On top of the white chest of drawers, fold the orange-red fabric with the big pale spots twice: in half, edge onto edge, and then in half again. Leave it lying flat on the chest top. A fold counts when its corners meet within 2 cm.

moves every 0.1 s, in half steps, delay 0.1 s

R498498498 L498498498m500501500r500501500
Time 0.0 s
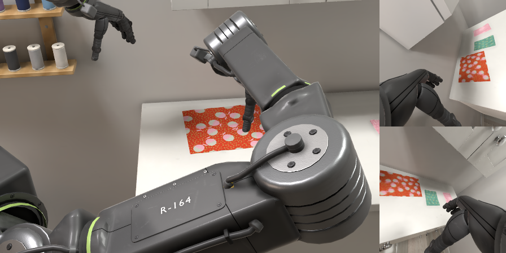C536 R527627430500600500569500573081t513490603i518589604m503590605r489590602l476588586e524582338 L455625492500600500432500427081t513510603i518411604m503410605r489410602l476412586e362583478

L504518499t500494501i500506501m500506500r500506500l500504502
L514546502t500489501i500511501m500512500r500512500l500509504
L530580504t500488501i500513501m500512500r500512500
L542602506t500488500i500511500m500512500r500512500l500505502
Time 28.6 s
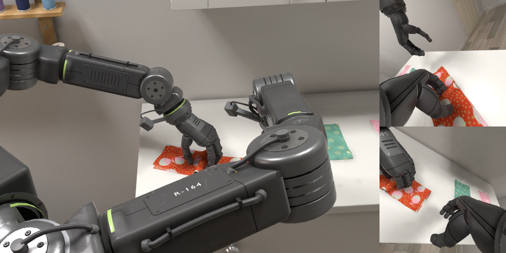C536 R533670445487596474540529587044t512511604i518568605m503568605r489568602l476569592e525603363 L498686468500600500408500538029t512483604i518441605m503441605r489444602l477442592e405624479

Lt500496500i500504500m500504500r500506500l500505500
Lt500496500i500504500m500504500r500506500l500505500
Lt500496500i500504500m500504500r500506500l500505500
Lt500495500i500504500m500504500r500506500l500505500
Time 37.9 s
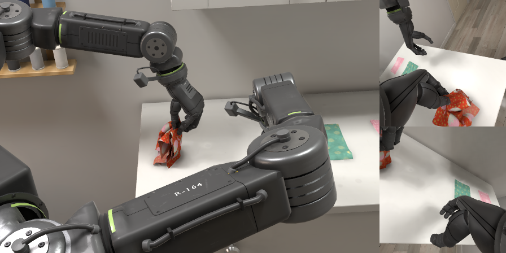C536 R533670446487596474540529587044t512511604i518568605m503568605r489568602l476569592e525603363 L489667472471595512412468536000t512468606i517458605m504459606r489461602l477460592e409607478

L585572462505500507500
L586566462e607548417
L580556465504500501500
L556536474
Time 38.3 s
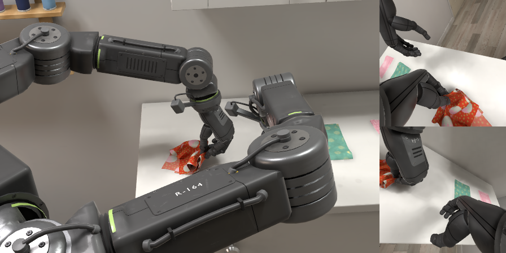C536 R533670446487596474540529587044t512511604i518568605m503568605r489568602l476569592e525603363 L506681465465593513415462536000t512468606i517458605m504459606r489461602l477460592e432617462

hold
hold
hold
hold
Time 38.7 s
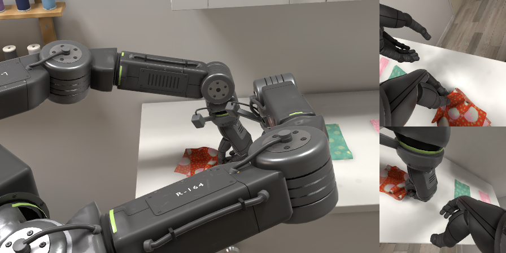C536 R533670445487596474540529587044t512511604i518568605m503568605r489568602l476569592e525603363 L512684463465592514415462535000t512468606i517458605m504459606r489461602l477460592e436619458

hold
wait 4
Lt502483494i500507497m500503498r500498501l499498501
L498498498t501498498i501493501m499491500r499491501l497491502
L501496496t501515499i500480501m500480500r499478502l498477501e509516491
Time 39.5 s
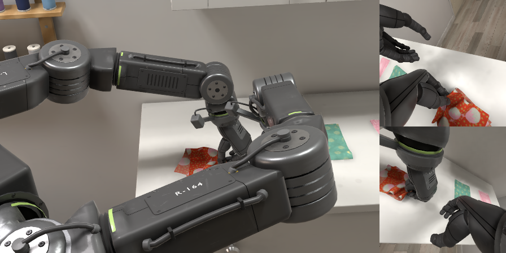C536 R533670445487596474540529587044t512511604i518568605m503568605r489568602l476569592e525603363 L512684463465593515414462535000t512468606i518458605m503458606r489461602l477460592e435619458

L505496495t500521499i500476500m500477500r500474500l500476500
L505494495t500520500i499481499m501485500r500482499
L505490497500500498500i500489498m500491499r501490498
L503478496497500493500i500496499r501496499l502495498
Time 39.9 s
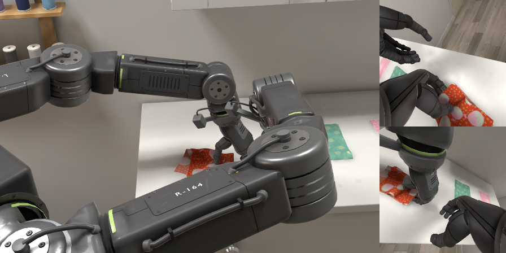C536 R533670446487596474540529587044t512511604i518568605m503568605r489568602l476569592e525603363 L513683462465593515414462535040t512487605i518435606m504436606r488435602l476434593e436621457

L496464499496500487500t500501500
L475444506494500485500m500499500
L449432515494500485500l500499500
L420440522492500485500
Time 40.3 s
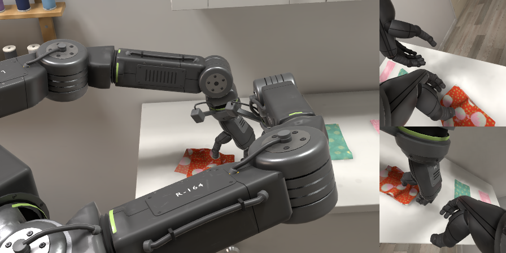C536 R533670445486596474540529587044t512511604i518568605m503568605r489568602l476569592e525603363 L513679462470595513413467536044t512489605i518432605m503432605r489432602l477431591e433618461

L401458528492500485500e382474586
L388482530492500485500
L384500531492500487500
L388522530492500487500
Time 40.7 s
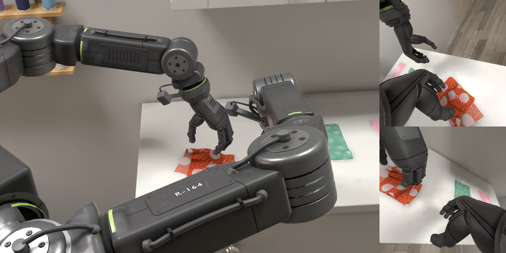C536 R533670446487596474540529587044t512511604i518568605m503568605r489568602l476569592e525603363 L499671467479597510410477537044t512489605i518432605m503432605r489432602l477430592e414613476

L399536525494500489500
L429532516495500493500
hold
L488506500498500500500
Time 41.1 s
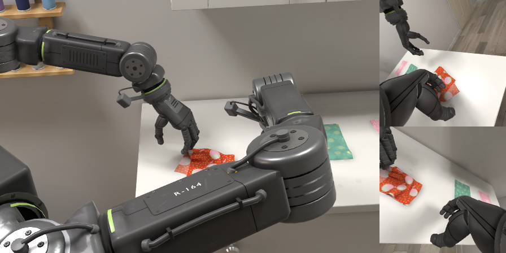C536 R533670446487596474540529587044t512511604i518568605m503568605r489568602l476569592e525603363 L482675471487599506409485538044t512489605i518432605m503432605r489432602l477430592e394616483

L498500500
hold
L498502498
L495520493499500494500
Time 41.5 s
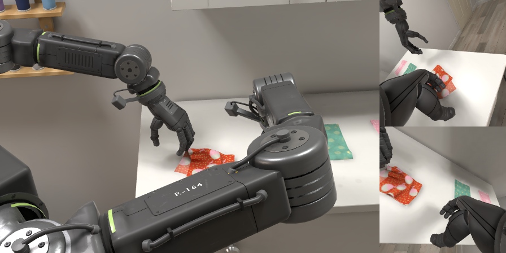C536 R533670446487596474540529587044t512511604i518568605m503568605r489568602l476569592e525603363 L481676472487599505409486538044t512489605i518432605m503432605r489432602l477430592e393617484

L492540489496500489500e490524501
L491548491494500487500e486530500
L493544495496500487500
L496532497497500491500
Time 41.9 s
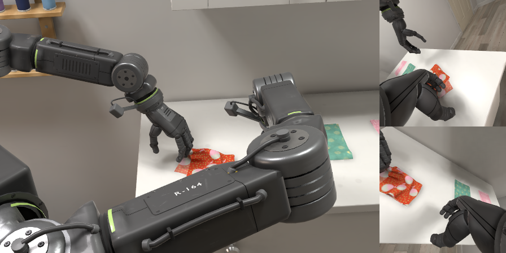C536 R533670446487596474540529587044t512511604i518568605m503568605r489568602l476569592e525603363 L480681471491600503408491538044t512489605i518432605m503432605r489432602l477430592e391620484

L498522498
L503510496
L507504495
L511502494
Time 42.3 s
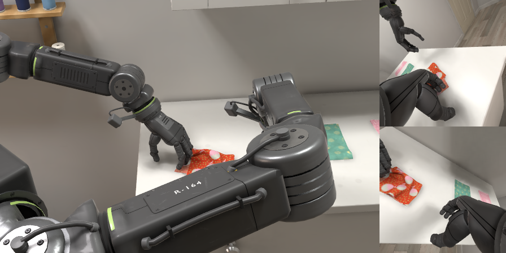C536 R533670446487596474540529587044t512511604i518568605m503568605r489568602l476569592e525603363 L480686471495600502408495538044t512489605i518433605m503433605r489432602l477430592e390623484

L515502492
L520502491m500499501
L520502489
Li500498501
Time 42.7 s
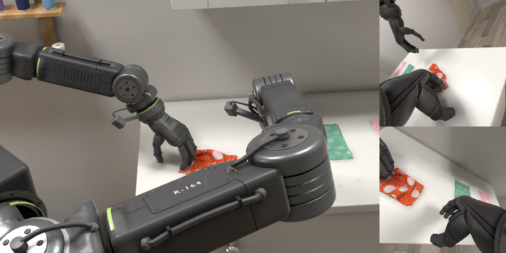C536 R533670446487596474540529587044t512511604i518568605m503568605r489568602l476569592e525603363 L483686469495600502408495538043t512489605i518433605m503433605r489432602l477430592e393623483

hold
Lm500498501
hold
Lm500498500
Li500498500
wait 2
